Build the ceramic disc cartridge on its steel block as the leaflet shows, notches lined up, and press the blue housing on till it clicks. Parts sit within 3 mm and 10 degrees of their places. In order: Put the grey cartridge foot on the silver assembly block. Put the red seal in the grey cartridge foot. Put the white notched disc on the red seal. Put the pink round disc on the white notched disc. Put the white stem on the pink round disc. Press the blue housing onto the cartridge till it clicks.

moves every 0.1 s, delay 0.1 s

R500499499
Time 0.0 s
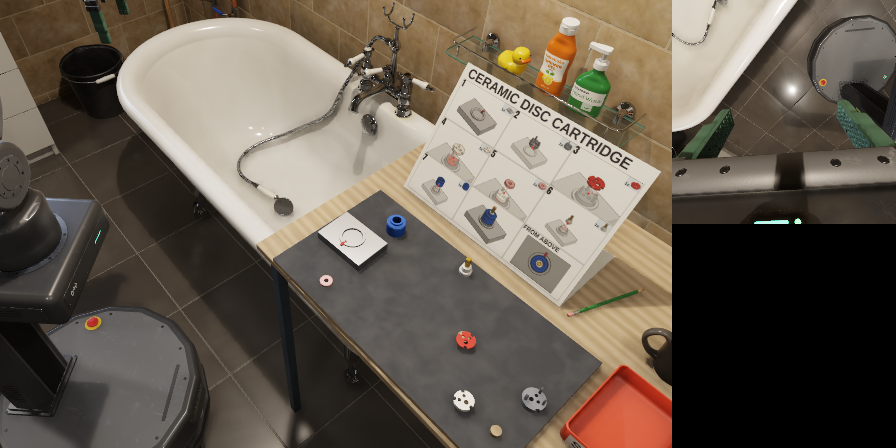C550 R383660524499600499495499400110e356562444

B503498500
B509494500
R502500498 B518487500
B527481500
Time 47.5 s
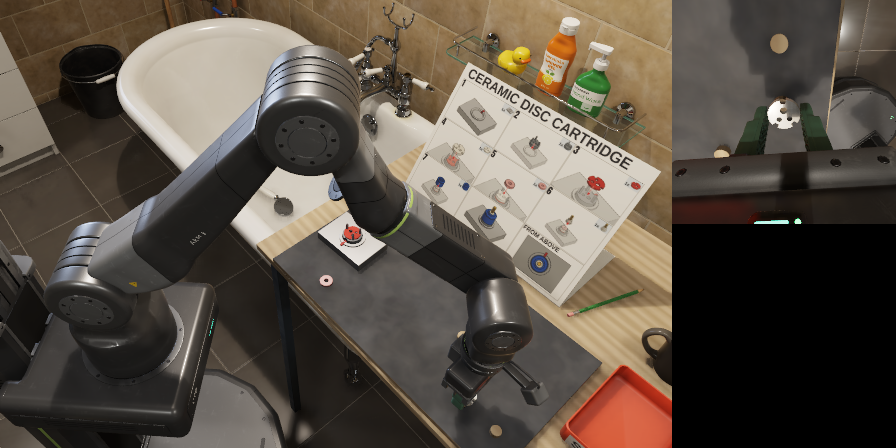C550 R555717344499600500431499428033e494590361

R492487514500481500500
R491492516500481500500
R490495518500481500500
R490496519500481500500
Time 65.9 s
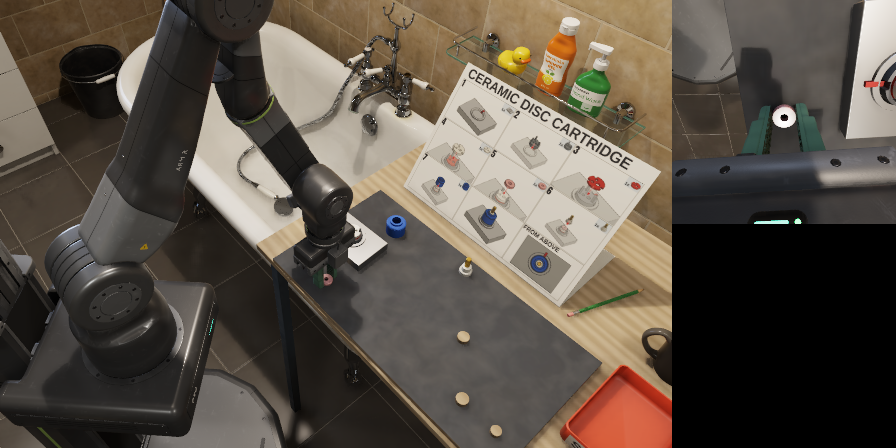C550 R497724404501600500572500570024e467579402

R500480500
R500475500
R500473501
R504476508
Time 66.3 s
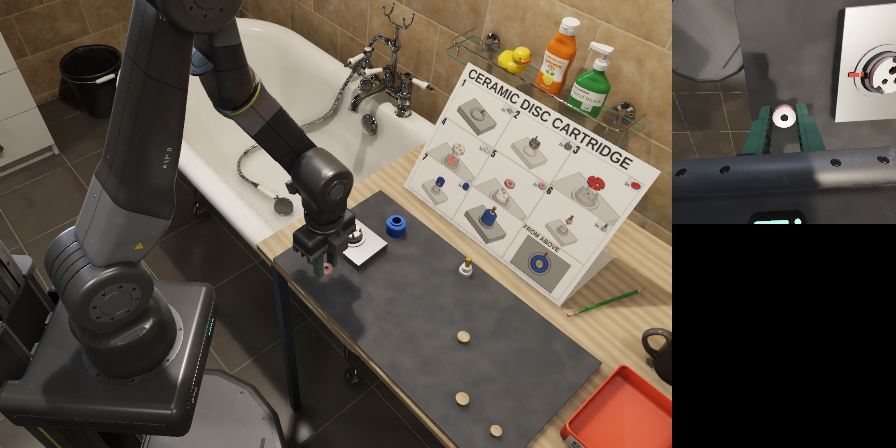C550 R497715404501600500572499570024e461573397

R509480516
R512488522
R512495524
R512499525
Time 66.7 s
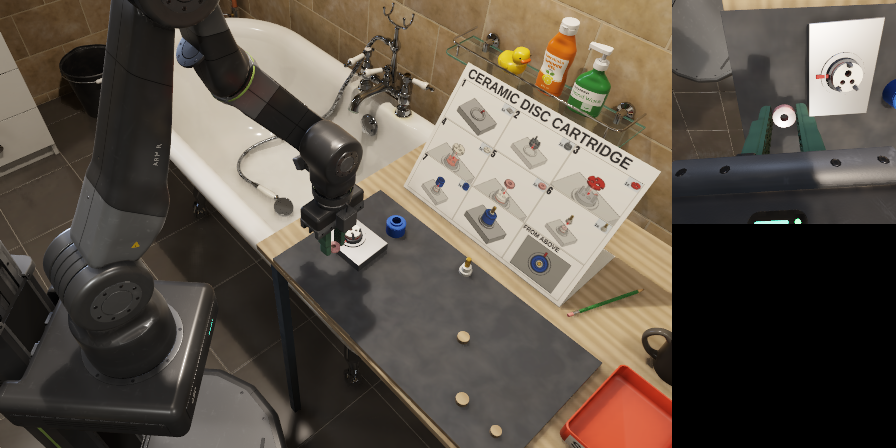C550 R501708412501600500572500570024e455570395

R513499526
R512499526
R512499525
R509504518
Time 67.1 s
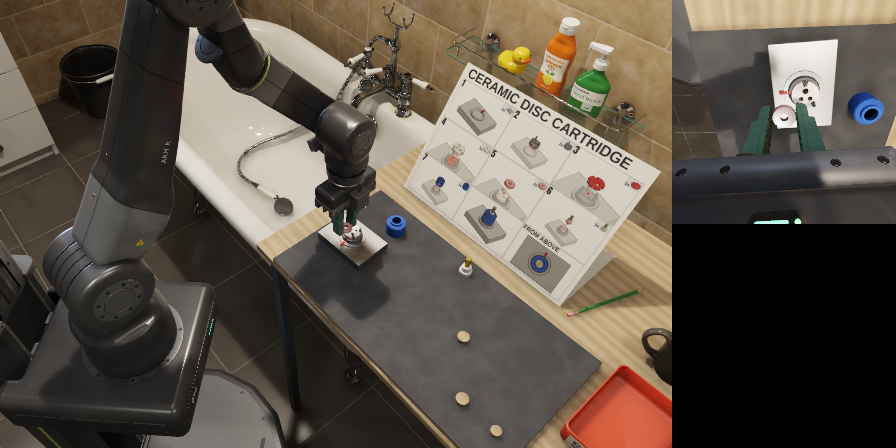C550 R507708424500600499572500570024e458573401

R506509512
R502511505
R500509501
R499505499
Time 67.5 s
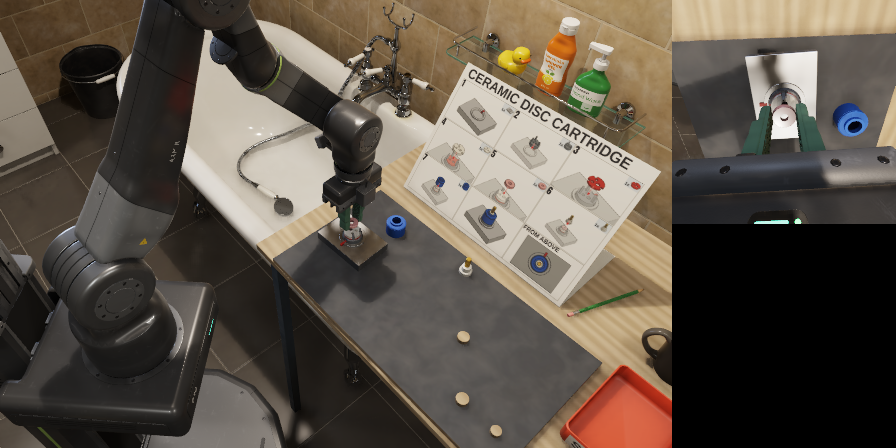C550 R509712428500600500572500570024e461577406

hold
hold
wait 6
R500500498
R501500498
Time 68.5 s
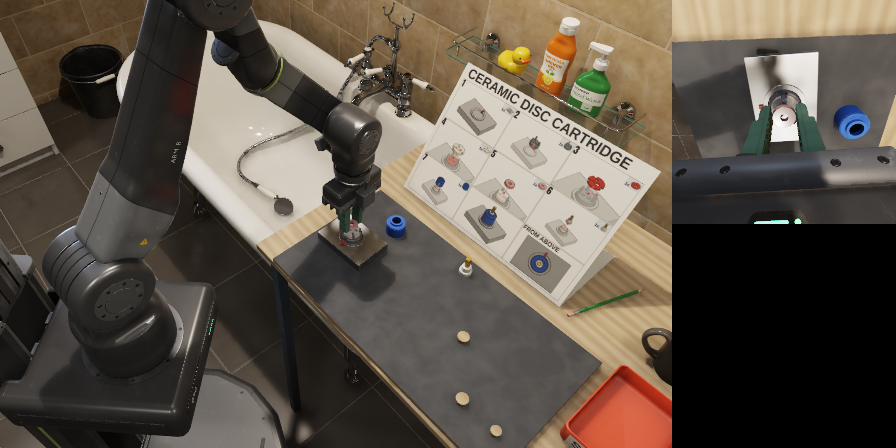C550 R509712428501600500572500570024e462578407

R501500498
R501500498
R500500498
hold
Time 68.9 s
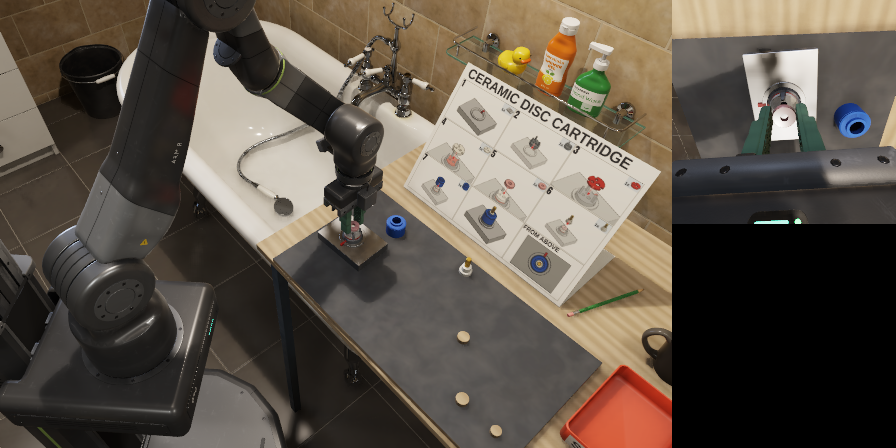C550 R510713428501600500572500570024e463578406

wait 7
R499500499
hold
R499501499
R499501499
R499502500
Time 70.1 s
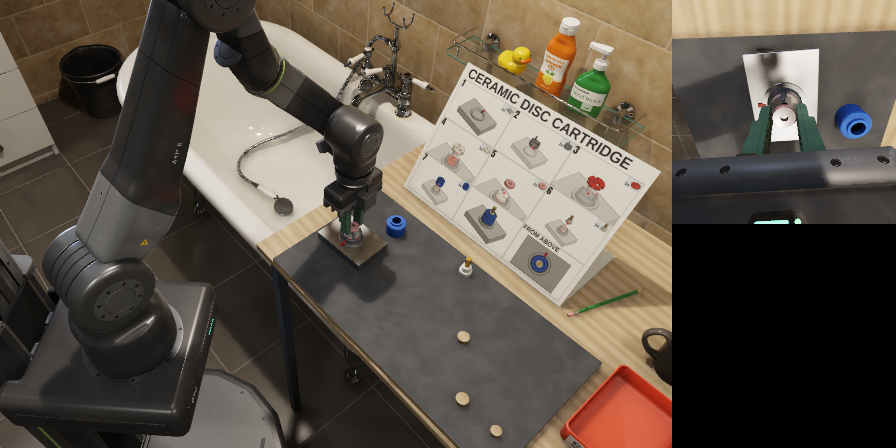C550 R510713428501600500572500570024e463578407

R499502500
hold
R499500499
hold
R500500499
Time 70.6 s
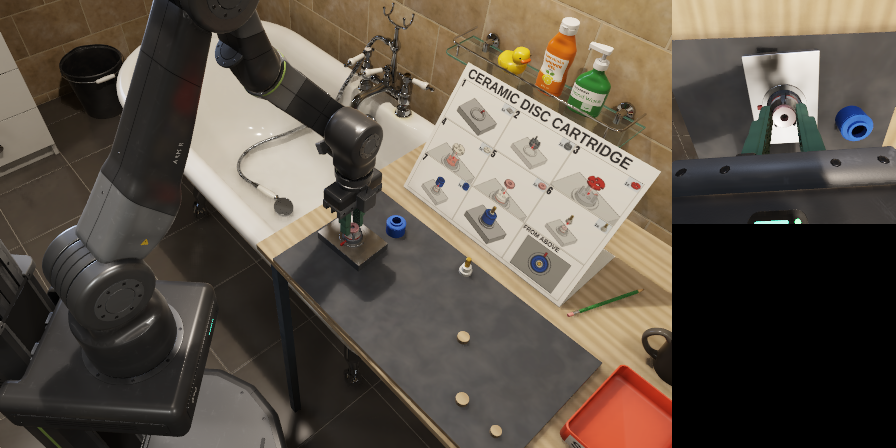C550 R509714428501600500572500570024e463579407

hold
hold
R499499499
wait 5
R499500499
R499501499
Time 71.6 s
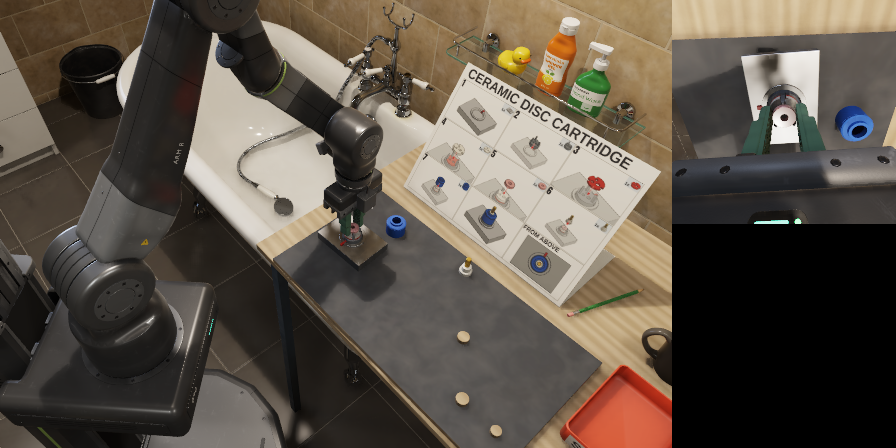C550 R510715428501600500572500570024e463579407

R499502498
R500501498
R500501499
hold
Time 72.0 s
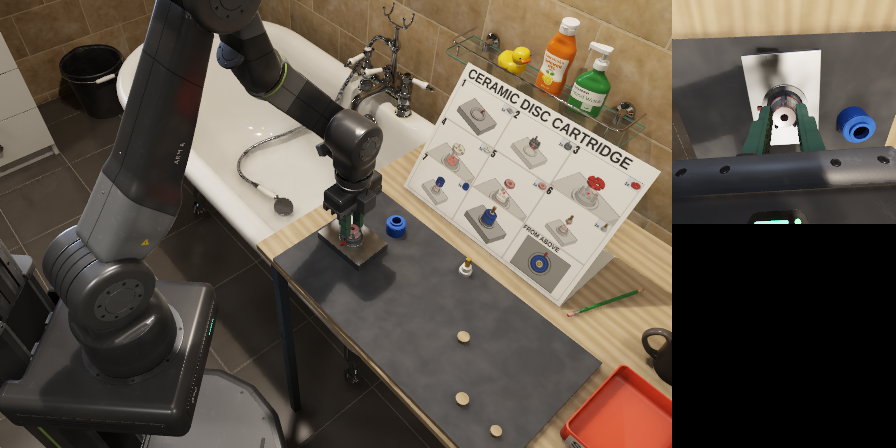C550 R510715428501600500572500570024e464579408

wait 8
R500499499500500500516
hold
hold
hold
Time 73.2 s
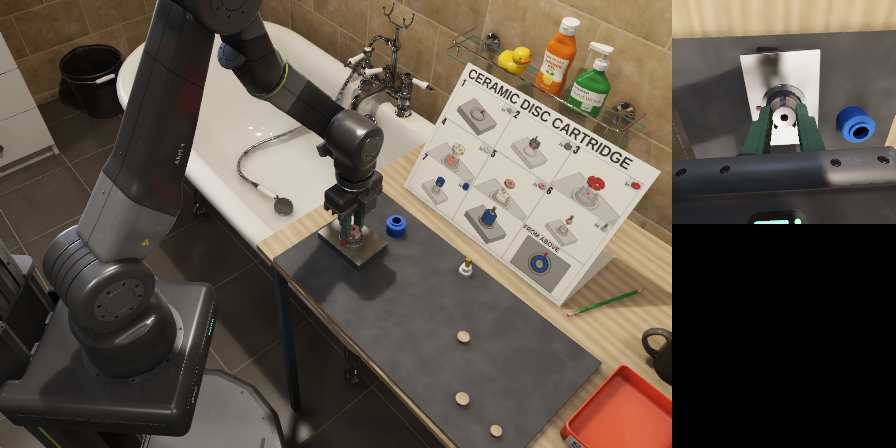C550 R510716428501600500572500570024e464579408

hold
hold
hold
hold
R499493499
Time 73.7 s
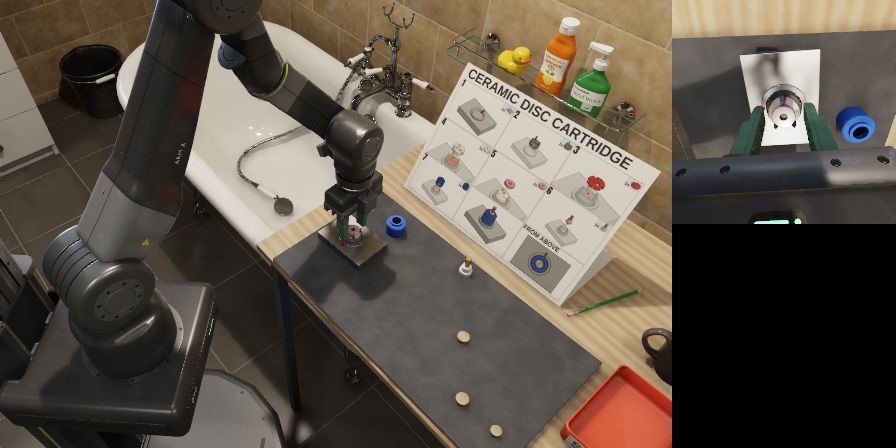C550 R510716428501600500572500570040e464579408

R499486499
R501480498
R506478496
R519483492
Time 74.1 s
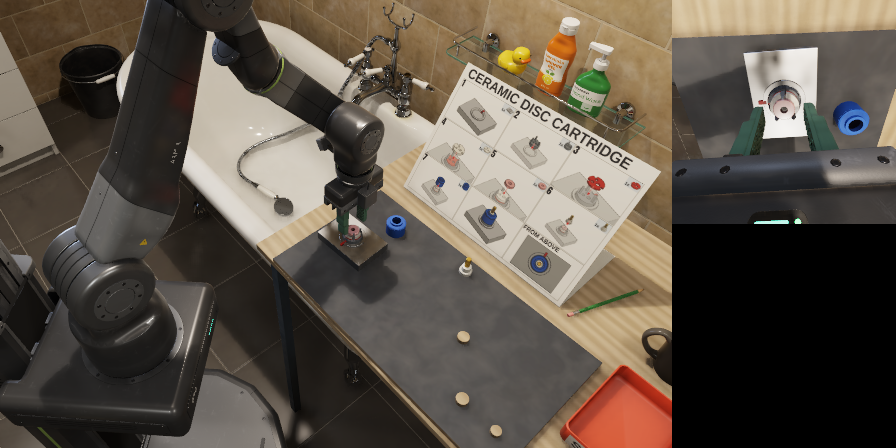C550 R510710428501600500572500570040e462577405

R532490489
R537496488
R536499488
R537500487
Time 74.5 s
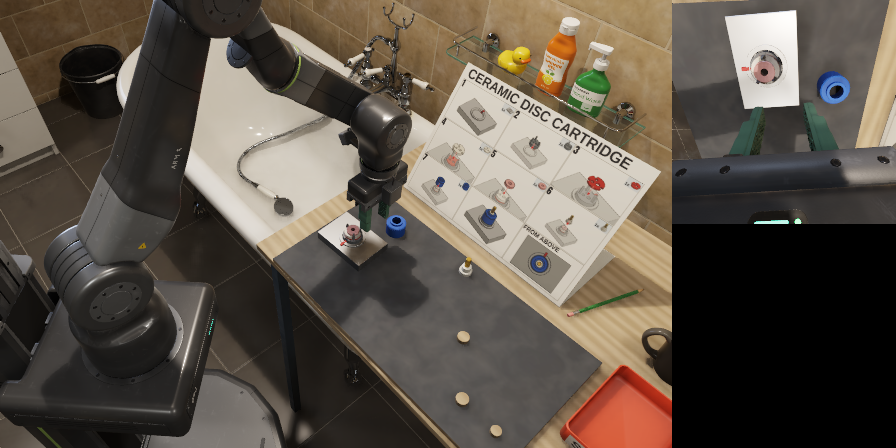C550 R522705424500600500572500570040e466577401

R538501487
R538502487
R537502488
R537500488
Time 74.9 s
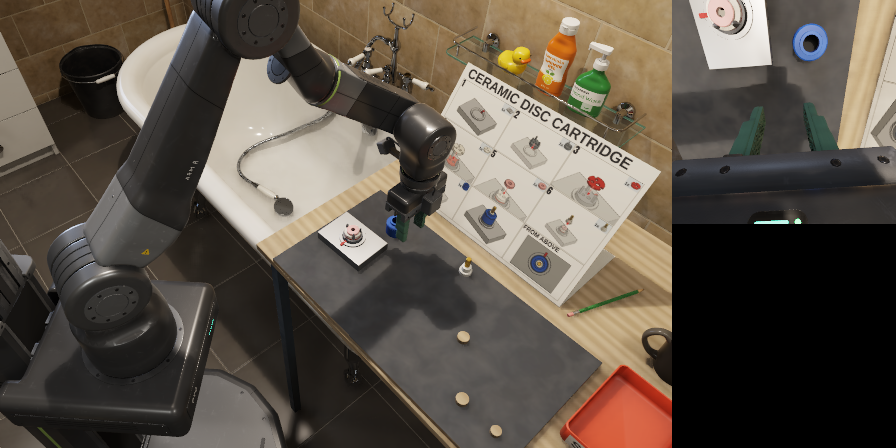C550 R539706418500600500572500570040e476583399

R537498488
R537498488
R535501489
R528512491
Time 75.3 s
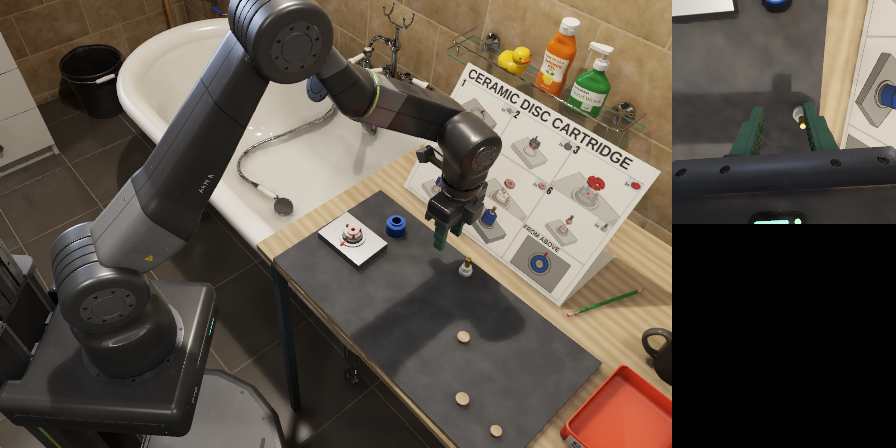C550 R556706413500600500572500570040e486590397

R521523493
R511527496
R504526498
R500520499
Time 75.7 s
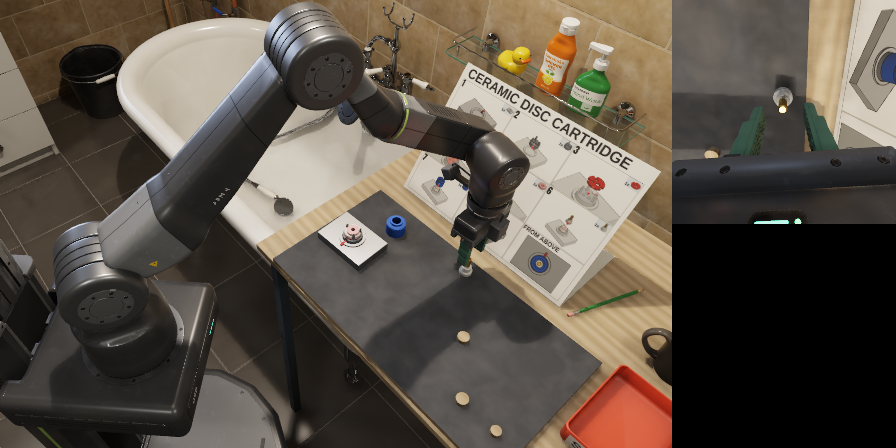C550 R566715410500600500572500570040e495599398

R498513500
R498506500
hold
hold
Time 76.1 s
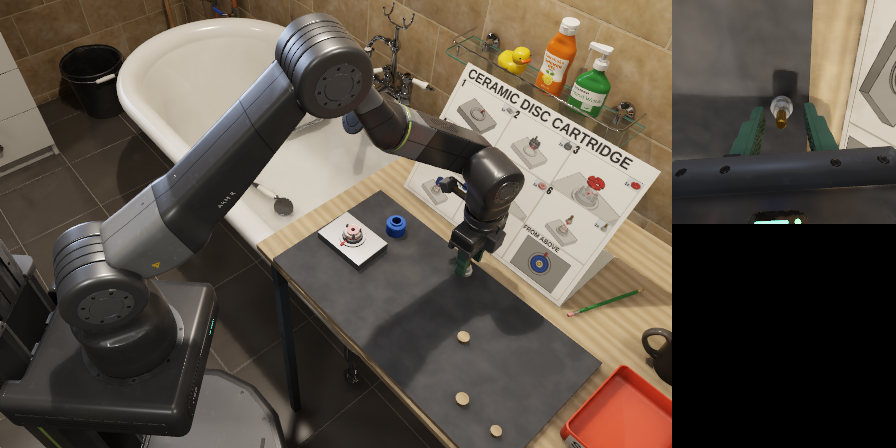C550 R566722410500600500572500570040e497602399

hold
hold
R499499499
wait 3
R498500499
R498501499
R498502498
R498503498
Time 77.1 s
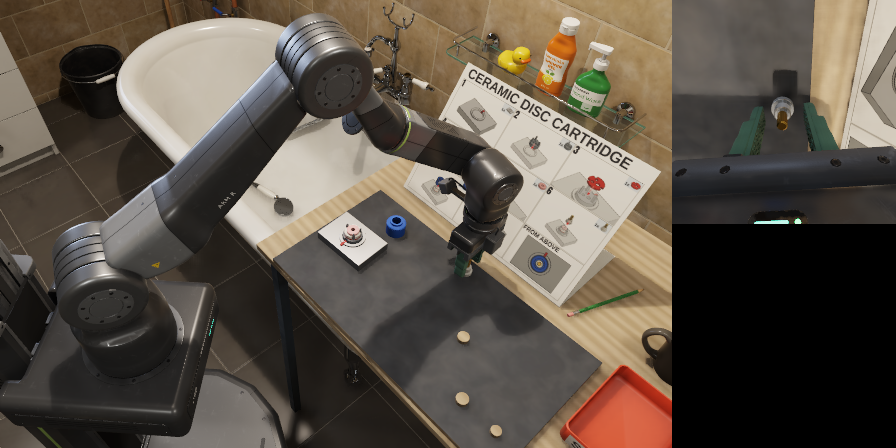C550 R566722410501600500572500570040e497602399

R498502498
R499501498
R499500499
hold
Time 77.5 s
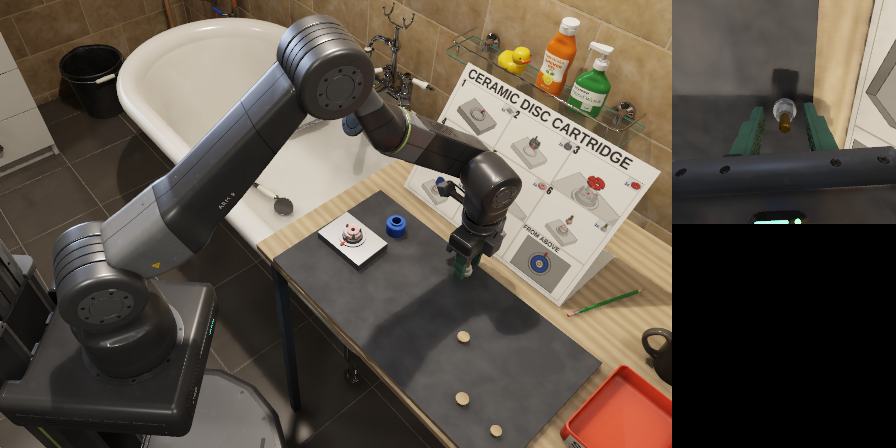C550 R565723410500600500572500570040e498603399

hold
R499499499
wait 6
R500498499500500500496
hold
R499499499
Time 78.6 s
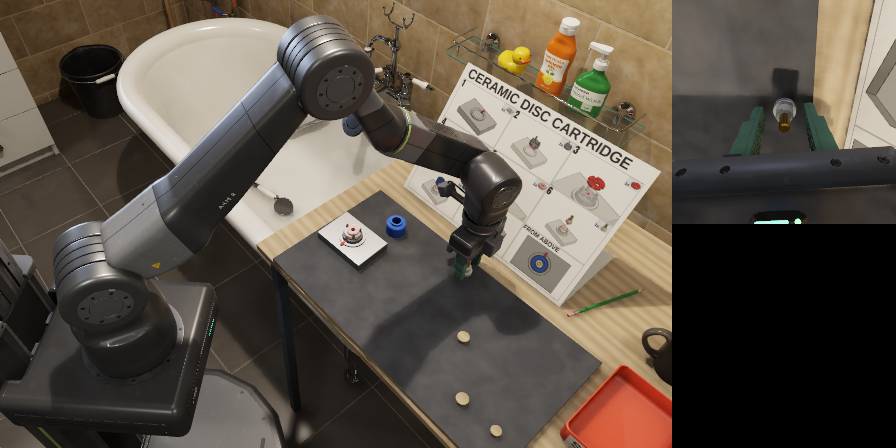C550 R566723410500600500572500570040e498603399

R498500499500500500496
hold
R499499500500500500496
hold
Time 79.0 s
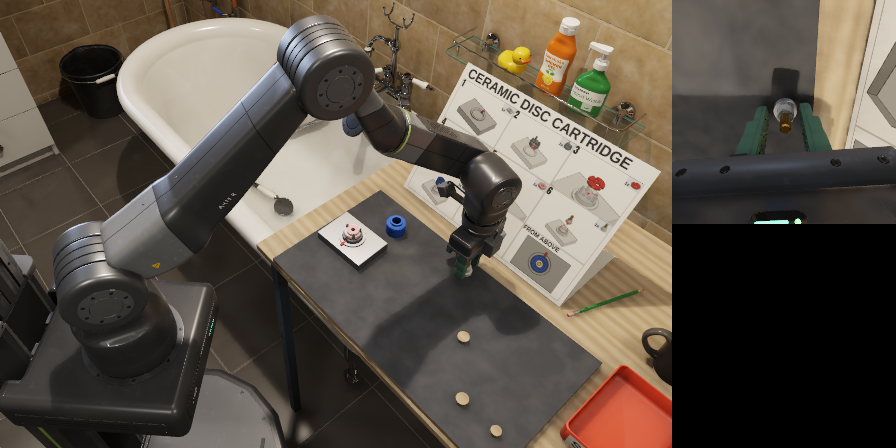C550 R565724410500600500572500570028e498603399

R499499499500500500496
hold
R499499499500500500496
hold
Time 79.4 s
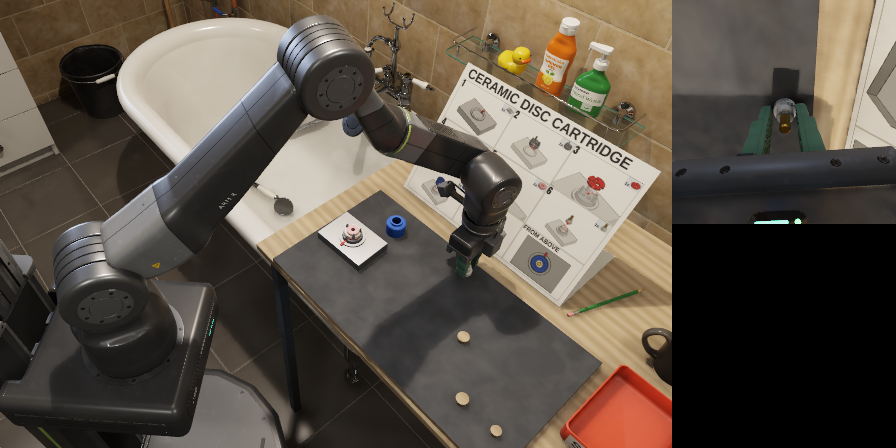C550 R565724410500600499572500570020e498603399

R500499499501500499496
hold
R499499499500500500496
hold
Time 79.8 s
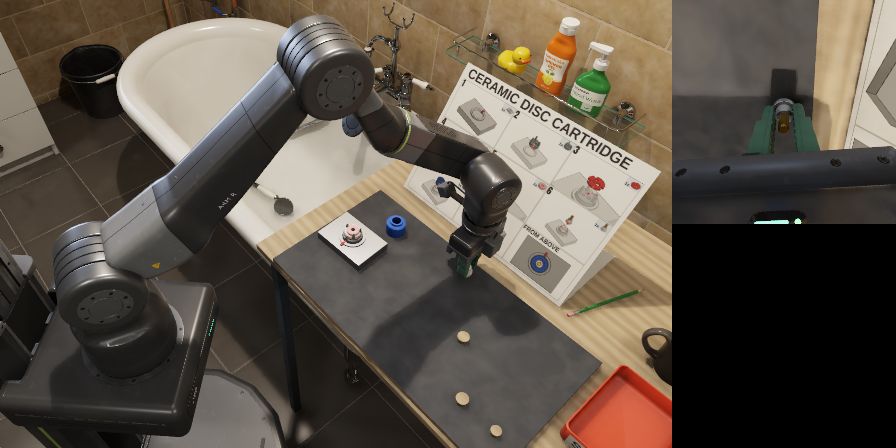C550 R566723409501600500572499570017e498603398

hold
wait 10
R499493500
R499487500
R499481500
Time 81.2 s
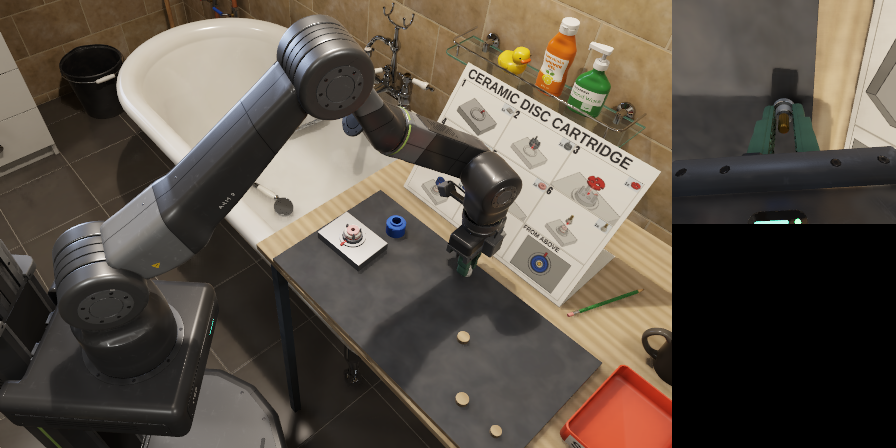C550 R566723410501600500572500570017e497602398

R498477500
R493472502
R486471503
R476477505
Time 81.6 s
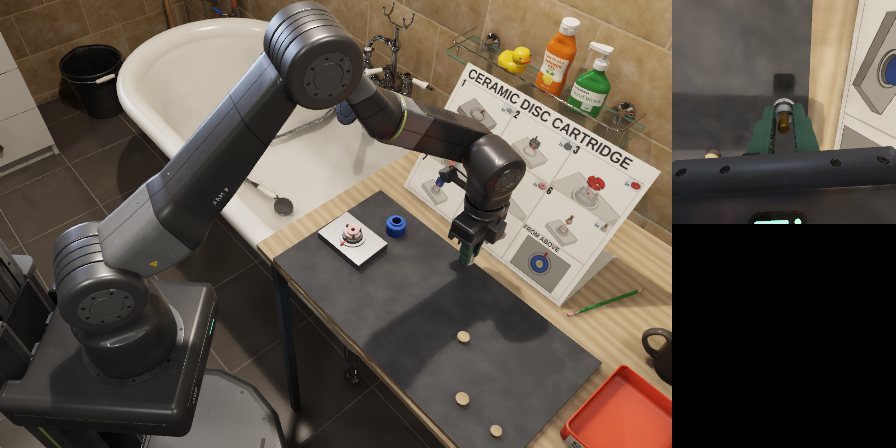C550 R564713410501600500572500570017e493597397

R467487507
R463494509
R463497510
R463497510
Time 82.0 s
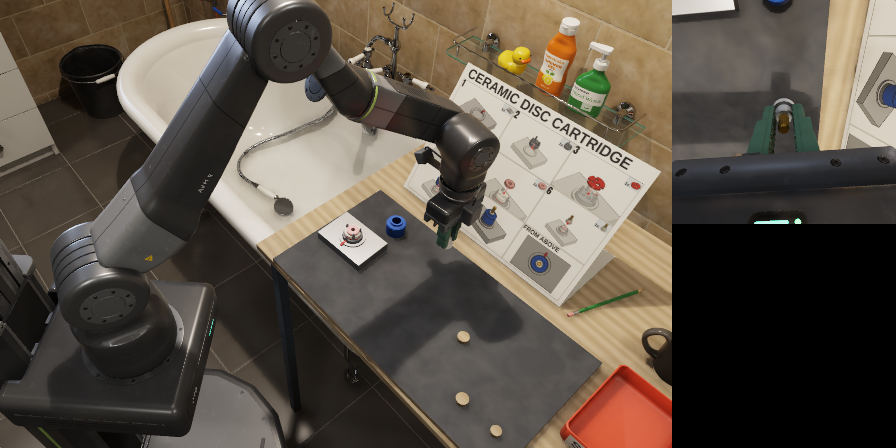C550 R552706414501600500572500570017e483588398

R464496510
R464495511
R463495511
R463496510
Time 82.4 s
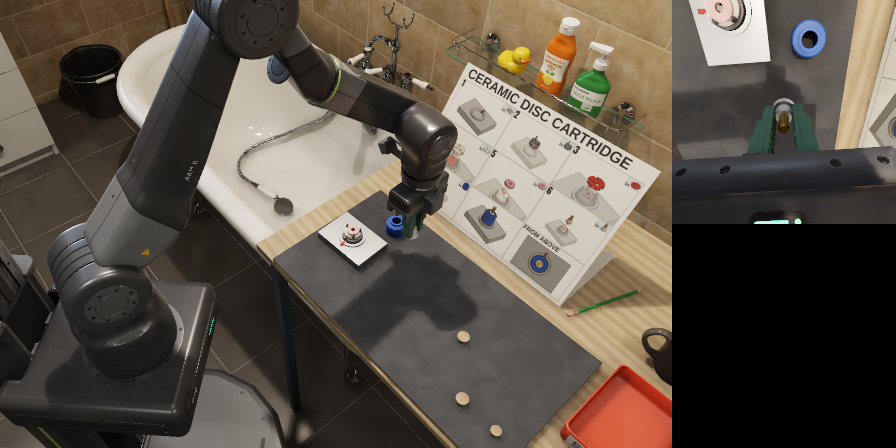C550 R536705419501600500572500570017e473581399

R463497510
R462498510
R464500510
R470506508
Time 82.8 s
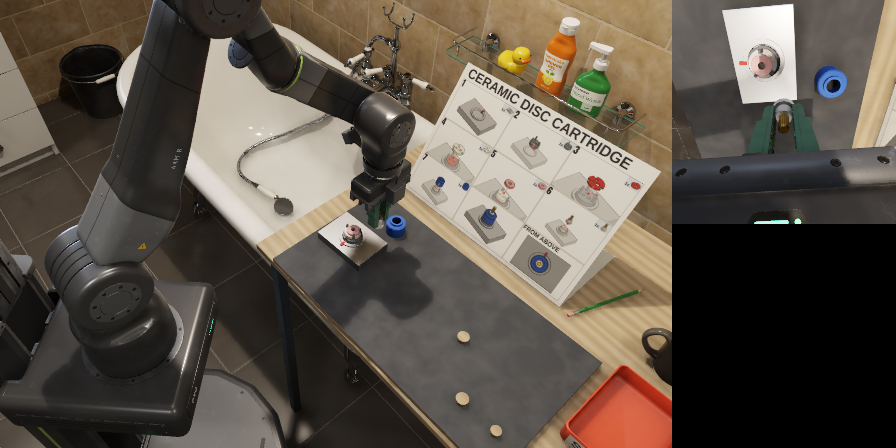C550 R520704424501600500572500570017e463576401

R478511505
R489513502
R497511500
R499506499
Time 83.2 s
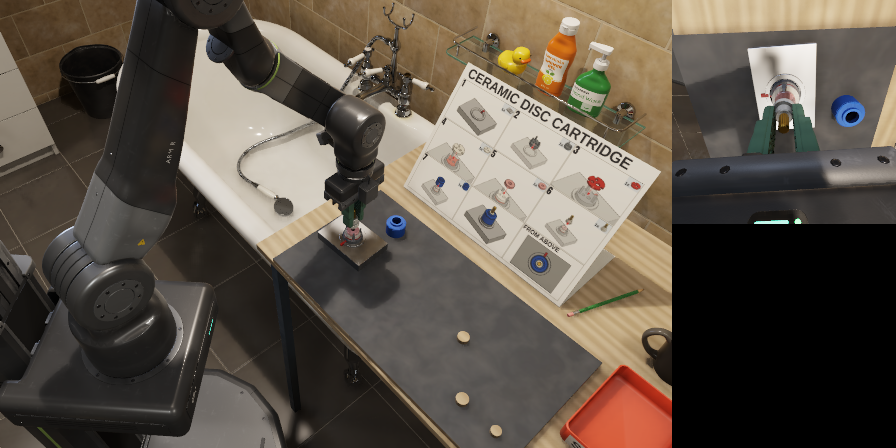C550 R510708427501600500572500570017e460576404

hold
hold
hold
hold
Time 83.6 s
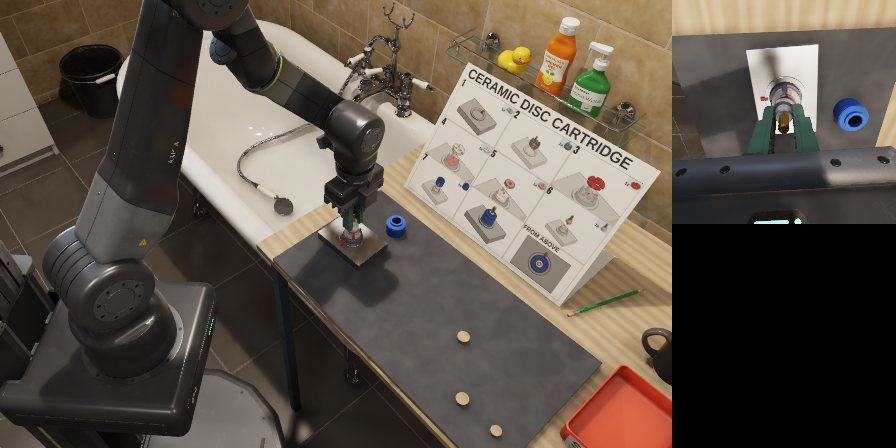C550 R510710427501600500572500570017e461576405

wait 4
R500500499
R500500500
R500501500
R500501500
R500500500
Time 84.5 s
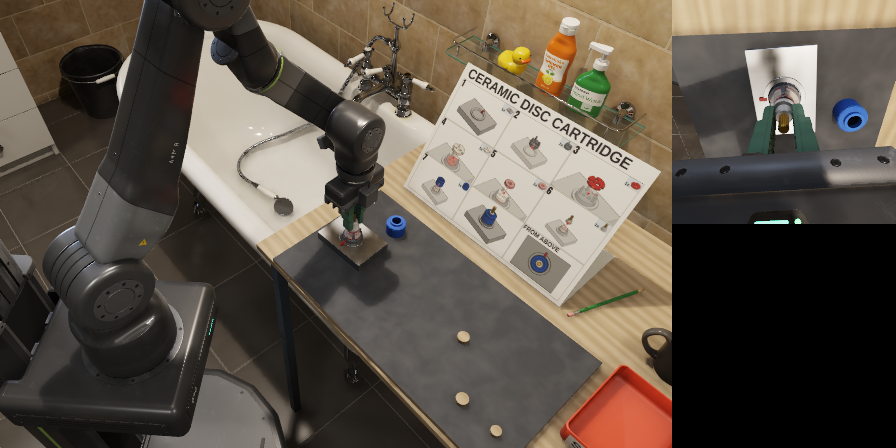C550 R510711427501600500572500570017e462577405

R500500500
hold
hold
hold
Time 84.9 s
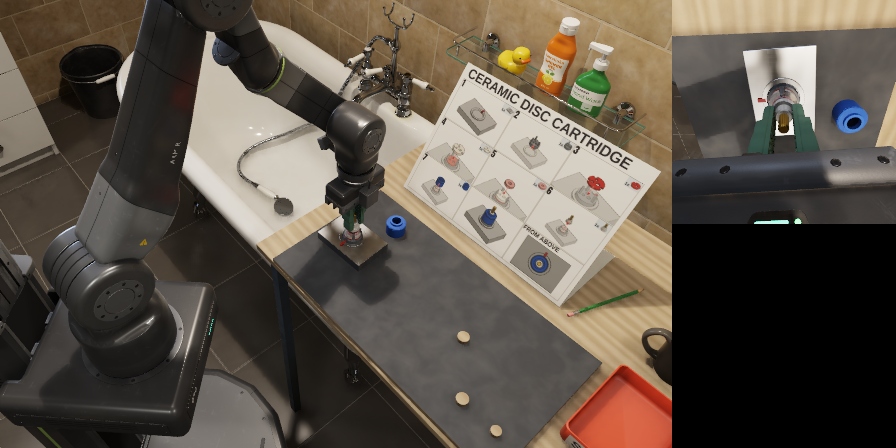C550 R510711428501600500572500570017e462577405

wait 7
R499500499
R499501499
R499501499
R499501499
R499501499
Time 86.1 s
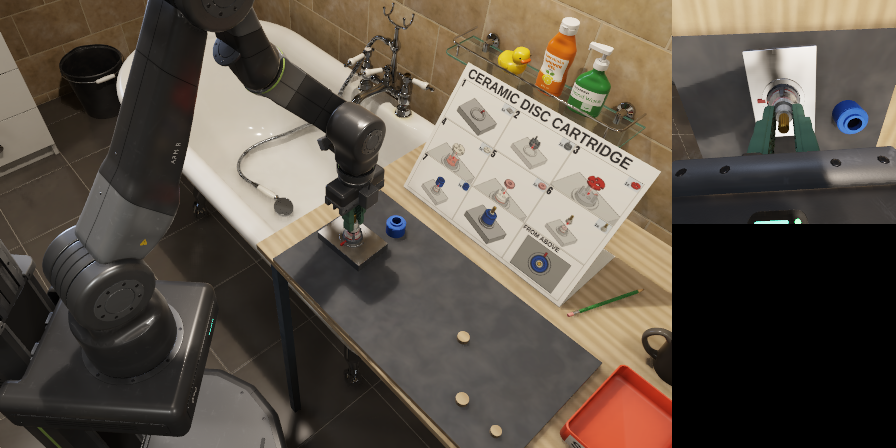C550 R510712428501600500572500570017e462577406

R499501499
hold
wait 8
R500501499500500500540
R500501499500500500540
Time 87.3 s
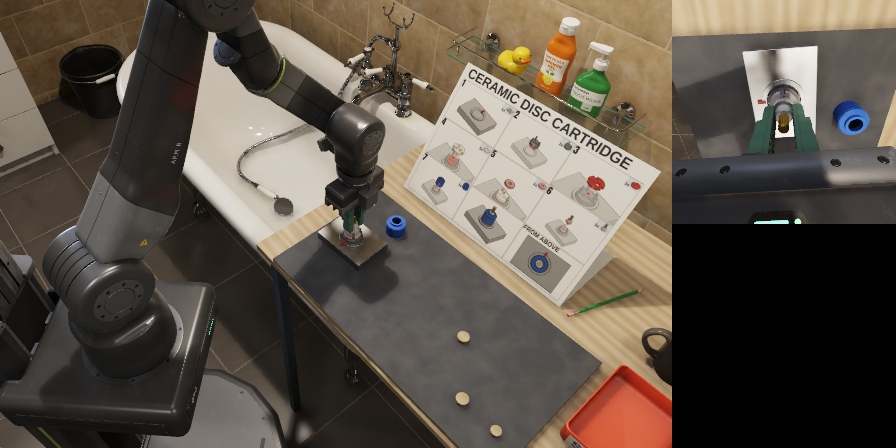C550 R510712428501600500572500570017e463578406

R500501499500500500540
R500500499500500500526
R499499499
hold
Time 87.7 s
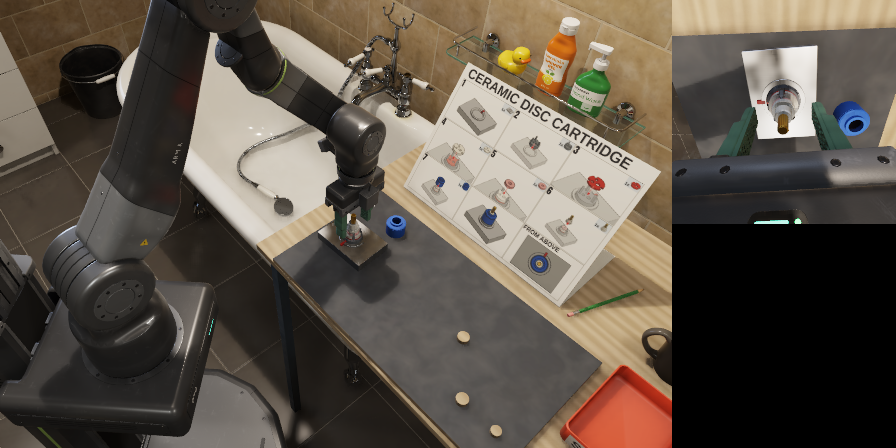C550 R510713428500600499572500570057e463578406

hold
hold
R499495499
R499489499
R499484499
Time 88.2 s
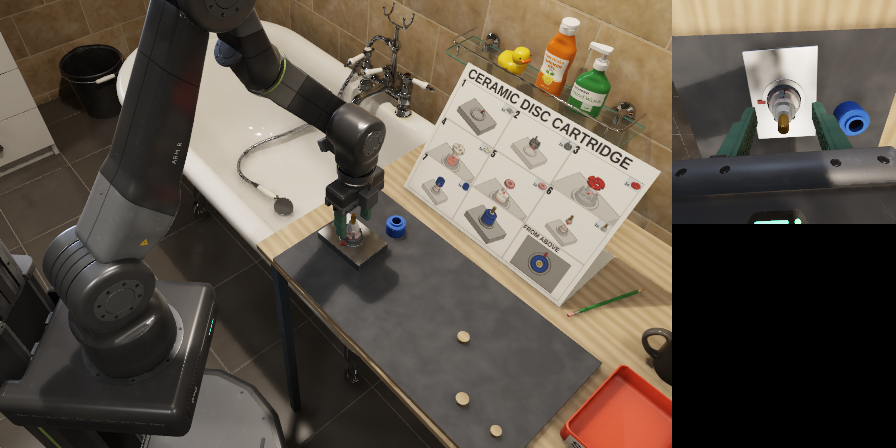C550 R510712428500600499572500570057e462577406

R499480500
R501475501
R505473502
R516481505
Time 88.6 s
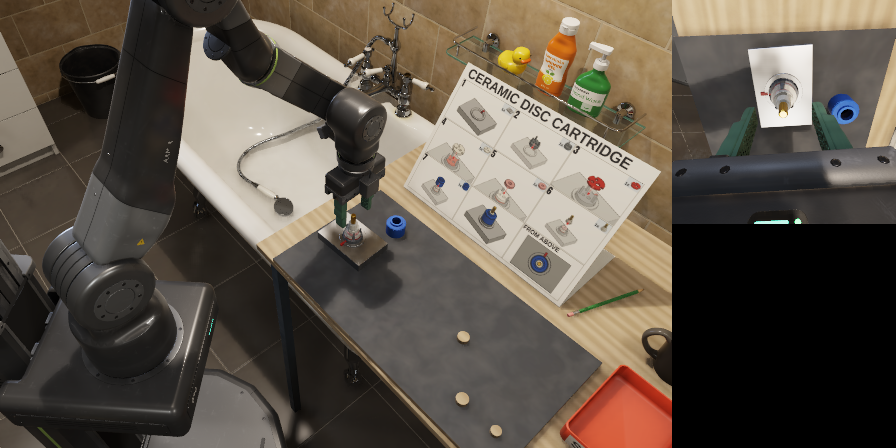C550 R510703428500600500572500570057e458573402

R526492508
R530498509
R530499509
R528502510
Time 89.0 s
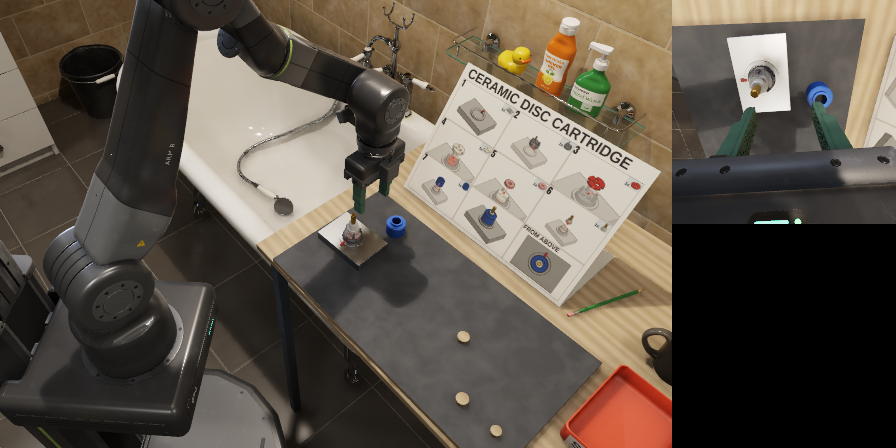C550 R520698431500600499572500570057e461575402

R526506509
R518516506
R509524503
R503529500
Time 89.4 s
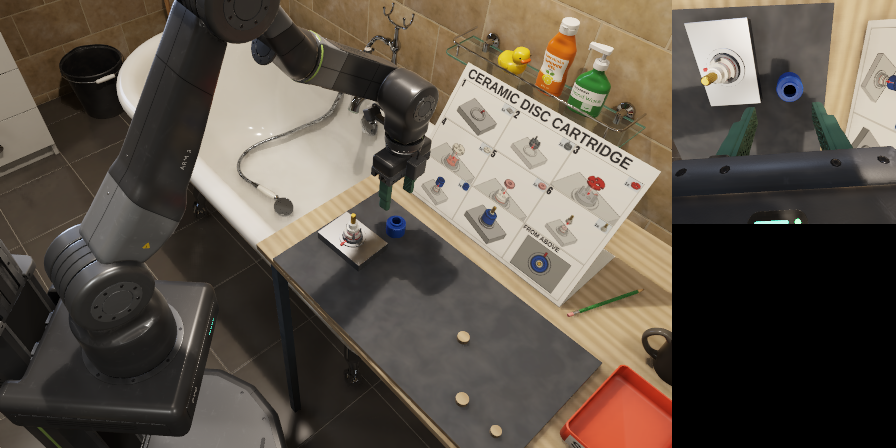C550 R532702435500600499572501570057e470582406

R500529499
R498526499
R498522500
R499516501
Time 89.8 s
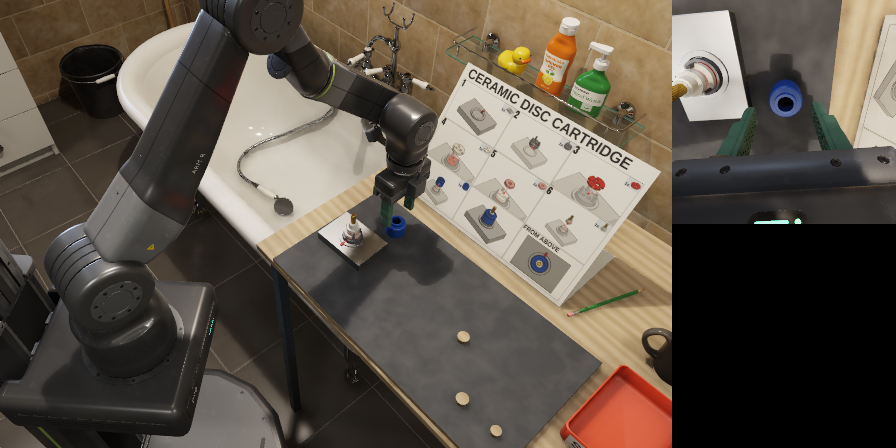C550 R533715436500600499572500570057e475588411

R499511500
R499505500
hold
hold
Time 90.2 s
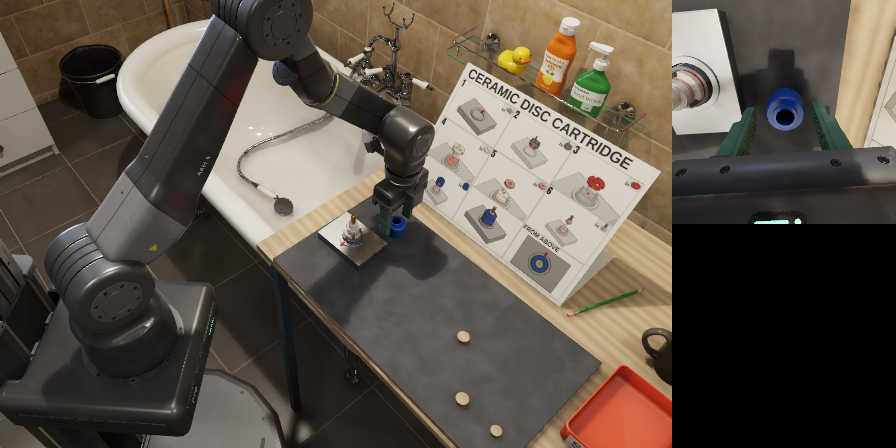C550 R532720436500600499572500570057e478591413

R499499499
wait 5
R499500499
R499501500
R500502500
R500503499
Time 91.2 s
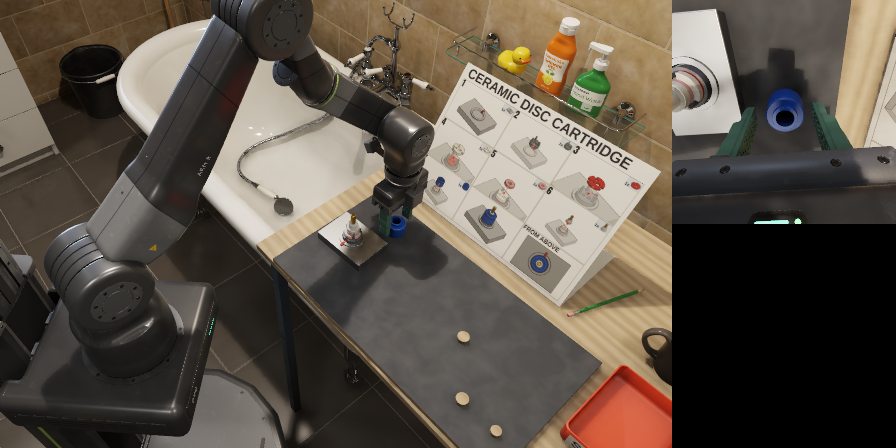C550 R532721436500600499572500570057e478591413

R500503498
R499502499
R499501499
R499501499
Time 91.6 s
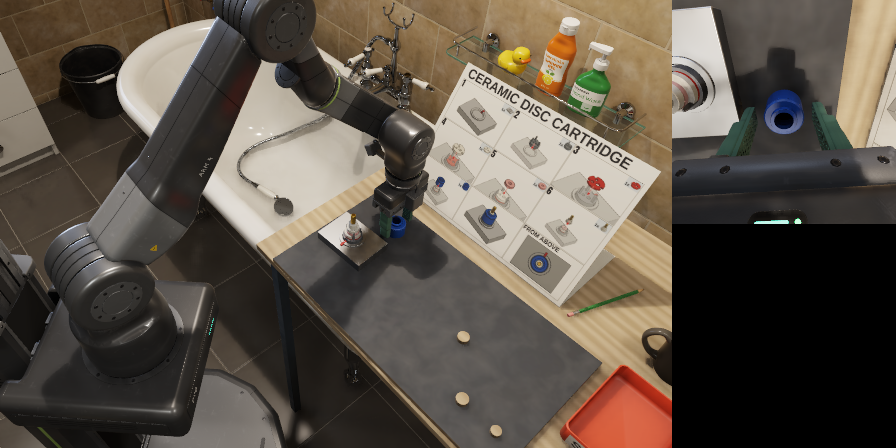C550 R533722436500600499572500570057e479592414

hold
hold
hold
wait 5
R499499499501500500460
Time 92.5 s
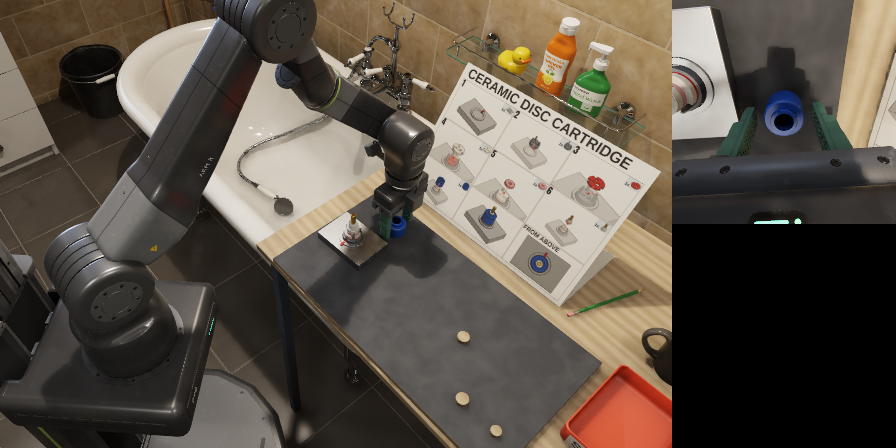C550 R533723436500600499572500570057e479593414

R499499499501500500460
R499499499500500500460
R499499499500500499460
R499499499500500499490
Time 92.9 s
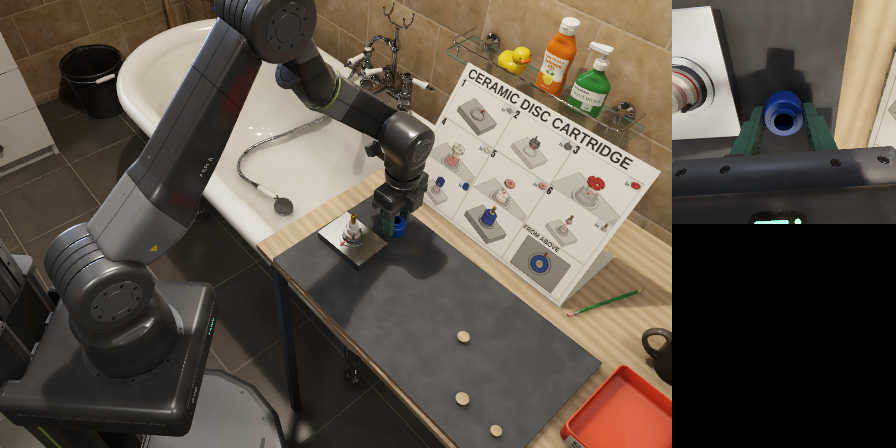C550 R533723436500600500572500570039e479593414

R499499499500500500490
R500499500500500500490
hold
hold
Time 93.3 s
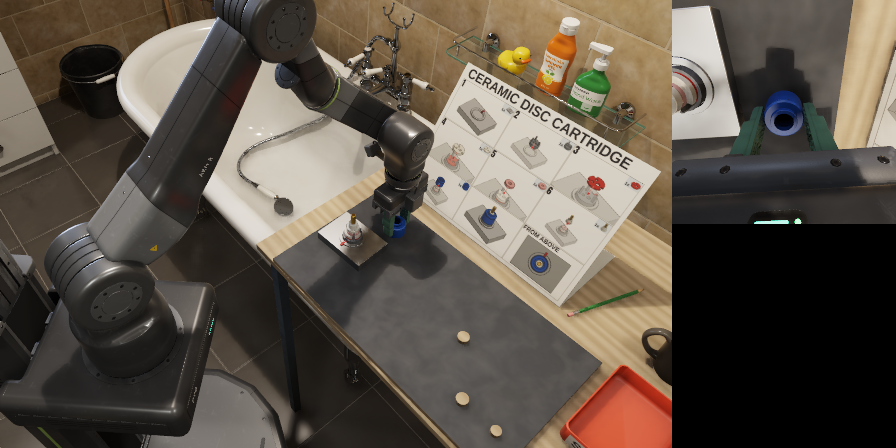C550 R533723436501600500572500570040e479593414

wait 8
R499495499
R499490499
R499484498
R499480498
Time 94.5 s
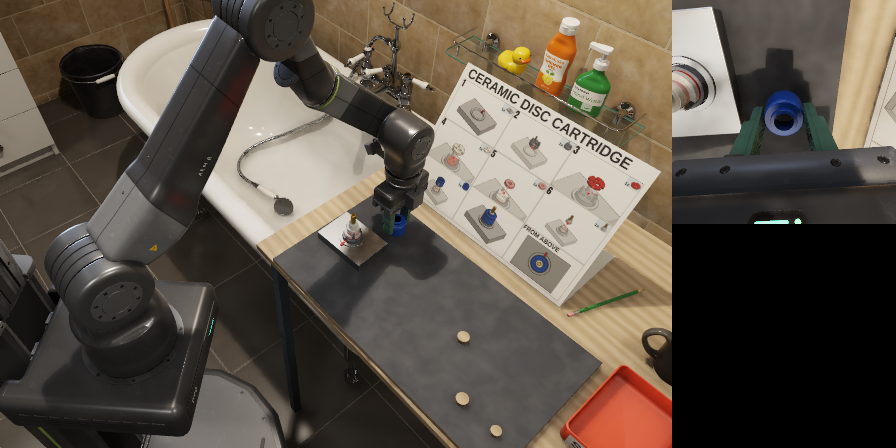C550 R533721436501600500572499570040e478591413

R500475499
R500471500
R499468500
R498468499
